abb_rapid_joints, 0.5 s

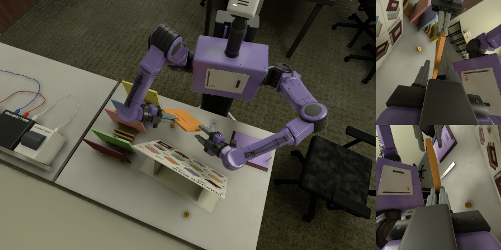R joints 153 -2 -26 120 88 -118 -66, 348 -217 199, -29 83 -48, 66 -19 -73, 9. L joints 112 22 60 91 29 -77 -31, 395 -77 207, -60 -72 -35, -66 19 73, 42. Torso joints 630. Base. Camera 775 -68 1048, -43 -8 -90, -19 98 1
T_ROB_R: MoveAbsJ [153.1,-2.0,-26.5,119.7,88.0,-117.9,-65.8], vmax, fine, tool0;
T_ROB_R: g_MoveTo 9.5;
T_ROB_L: MoveAbsJ [111.9,22.3,60.2,90.8,28.9,-77.2,-30.6], vmax, fine, tool0;
T_ROB_L: g_MoveTo 42.0;
Set_torso [630.2];
Set_base [0.0,0.0,0.0];

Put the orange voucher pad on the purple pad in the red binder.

T_ROB_R: MoveAbsJ [153.1,-1.8,-26.4,119.6,88.1,-118.0,-65.7], vmax, fine, tool0;
T_ROB_R: g_MoveTo 0.0;
T_ROB_L: MoveAbsJ [110.8,20.2,60.3,92.7,27.7,-72.0,-33.4], vmax, fine, tool0;
